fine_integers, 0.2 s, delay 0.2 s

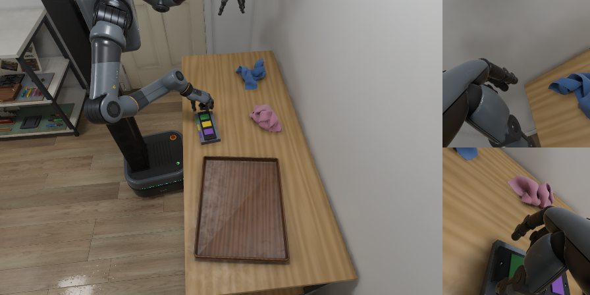R 339 -249 66, 2 0 -100, 97 -26 2, 43, tips 17 6 124, 27 87 125, 6 44 75, -13 40 67. L 588 146 311, 0 0 -100, -100 0 0, 96, tips 17 13 122, 29 -106 123, 6 -107 125, -18 -107 121. Base. Camera 209 -1118 953, 14 57 -81, 97 -25 -1
33880,-24881,6644,24818,18998,274,4318,1666,562,12371,2718,8667,12509,560,4394,7515,-1307,3987,6670,58826,14601,31126,22219,-22200,-13,9600,1686,1263,12196,2906,-10598,12349,560,-10690,12459,-1799,-10703,12099,0,0,0

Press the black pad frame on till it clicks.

33894,-24874,6152,24815,18998,282,1845,1661,2187,12386,2547,6714,12519,560,4376,7560,-1309,3987,6680,58840,14602,31119,22219,-22200,-12,9600,1684,1263,12196,2906,-10598,12349,560,-10690,12459,-1799,-10703,12099,3,-3,3
